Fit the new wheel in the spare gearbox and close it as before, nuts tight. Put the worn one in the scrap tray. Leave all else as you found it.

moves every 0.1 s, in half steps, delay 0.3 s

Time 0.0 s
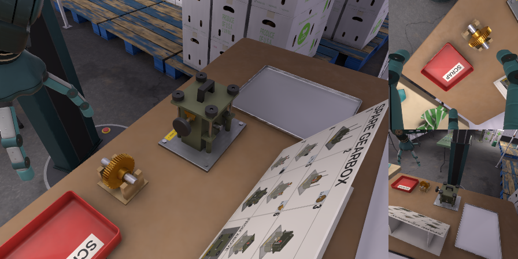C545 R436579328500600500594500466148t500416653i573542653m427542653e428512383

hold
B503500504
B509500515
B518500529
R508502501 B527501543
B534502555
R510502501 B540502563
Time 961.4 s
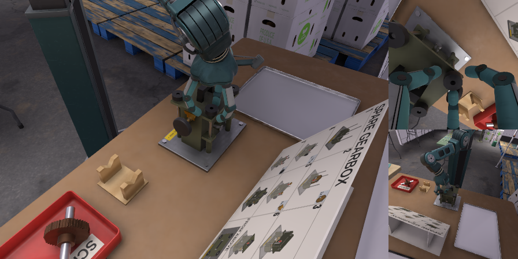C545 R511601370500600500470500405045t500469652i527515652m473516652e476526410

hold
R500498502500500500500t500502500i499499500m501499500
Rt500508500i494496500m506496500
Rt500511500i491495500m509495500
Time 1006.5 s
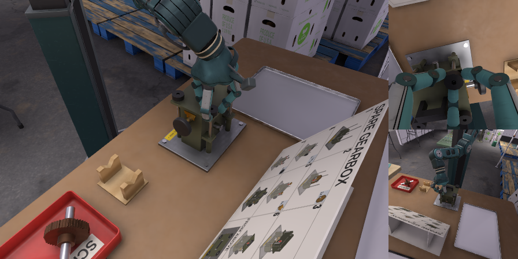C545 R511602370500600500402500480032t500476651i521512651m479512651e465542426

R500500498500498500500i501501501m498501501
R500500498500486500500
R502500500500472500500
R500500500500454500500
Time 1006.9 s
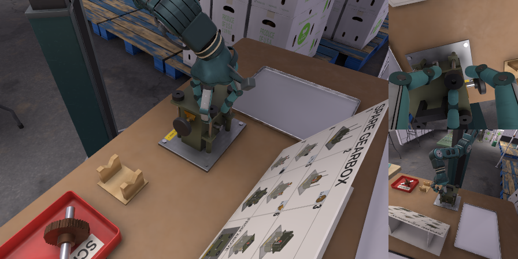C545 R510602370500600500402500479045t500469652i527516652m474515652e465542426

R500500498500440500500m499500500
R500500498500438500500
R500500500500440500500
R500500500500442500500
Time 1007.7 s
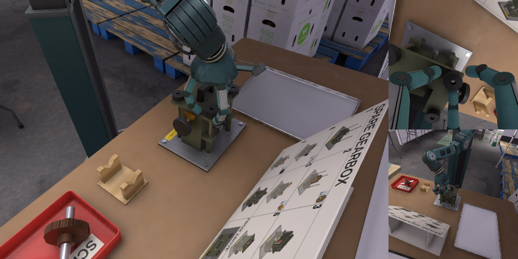C545 R511602370500600500445500417046t500469652i527516652m473515652e472531414

R500500500500456502500
R500500500500474500500
hold
hold
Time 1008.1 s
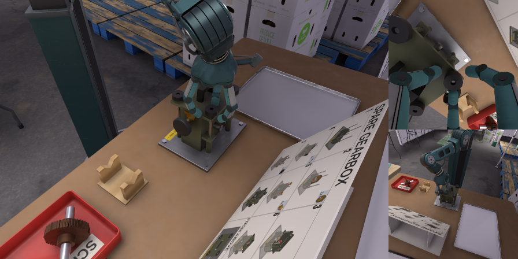C545 R511602370500600500478500402046t500469652i527516652m472516653e477523408

Rt500502500i498499500m503498499
Rt500508500i493496500m508495499
Rt500511500i490494500m511494500
Rt500503500i498499500m502499500
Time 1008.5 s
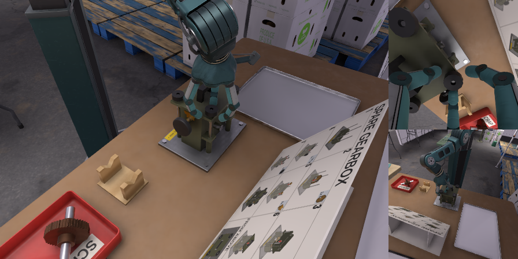C545 R511602370500600500482500402046t500469652i527516652m473516653e478523408

Rt500504498i493496497m507496497
R500500502t500503498i494497497m507496496
R500500502500502500500t500505498i493496497m509495496
R502500502500516500500t500505498i493496497m509495496
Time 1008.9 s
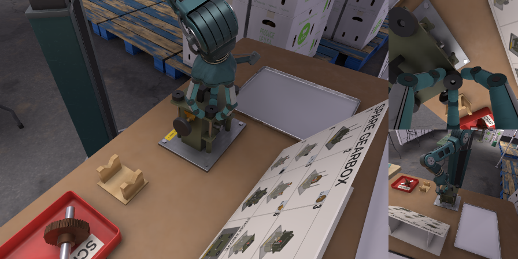C545 R511602370500600500482500402031t500477652i520512652m478513653e478523408

R502498502500534500500m511494495
R500498504502542500500t500507497i492496496m512493494
R500500504502546500500t500510496i491495495m513493494
R502500504500548498500t500510496i488493494
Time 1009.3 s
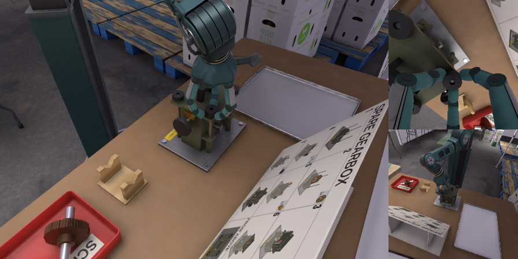C545 R511602369500600499470499405028t500477652i517510651m480512652e476526410

R502498504500550498500t500511496i488493494m512493495
R502498504500552500500i487492493m513493494
R502498502500552500500t500512495i486491492m514492493
R502498502500554498500t500513495i485491492m515492493
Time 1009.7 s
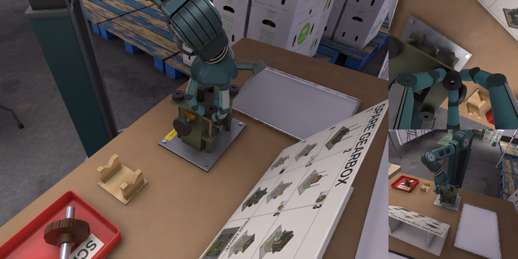C545 R510602370500600500438500422025t500478651i517510650m482511651e471532415

R502498504498558498500t500513494i484490491m516491492
R502498502498562500500t500514494i483490491m517491491
R502498502500560500500t500515493i482489489m518490490
R502498502500538498500t500516493i481489489m519490490
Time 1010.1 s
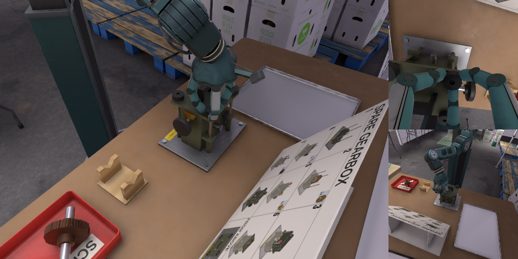C545 R510602370500600500412500453025t500478651i517510650m482510651e467539421

Rt500517492i480488488m520490489
R504498500t500518491i479487487m521489488
Rm522489488
Rt500514493i483490490m517491491
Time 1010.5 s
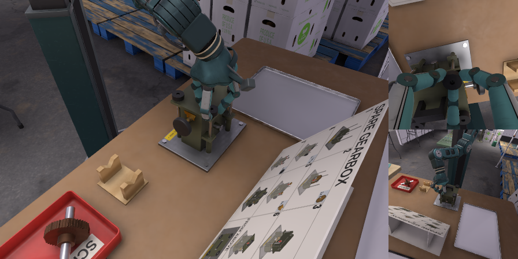C545 R510602370500600500402500480024t500478651i517510650m482510651e465542426

Rt500505498i494496497m506497497
Rt500499500i501500500m499500500
Rt500499500i501501500
Rt500498500i501501500m499501500
Rt500498500i501501500m499501500
Rt500494500i505503500m495503500
Ri508504500m493504500
R500500500t500495501i507504501
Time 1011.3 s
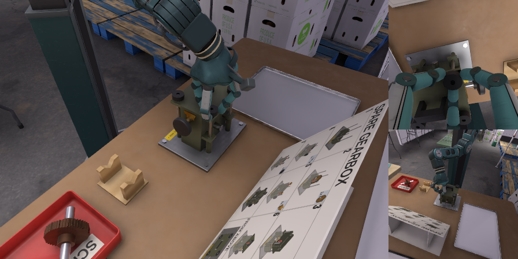C545 R510602370500600500402500480030t500476652i519511651m480512652e465542426

Rm496502501
R498500500500498500500
R498500500500488500500t500499500
R500500500500472500500
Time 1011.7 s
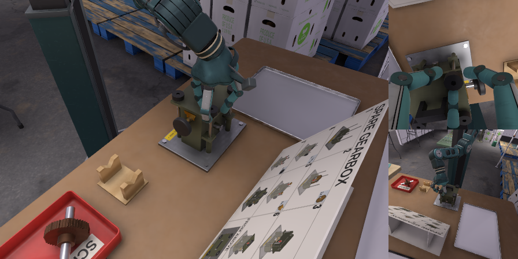C545 R511602370500600500402500480044t500470652i526515652m474515652e465542426

R500500500500454500500
R500500500500440500500
R500500500500438502500
R500500500500440502500
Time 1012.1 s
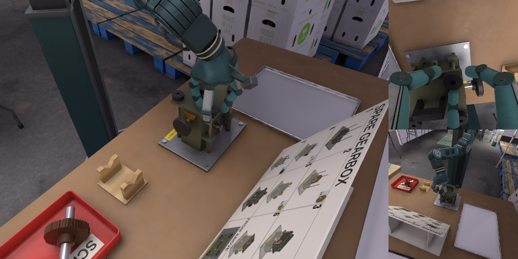C545 R511602370500600500406500465046t500469652i527516652m473516652e466540423

R502500500500442500500
R502500500500444500500
R500500500500448500500
R500500500502450500500
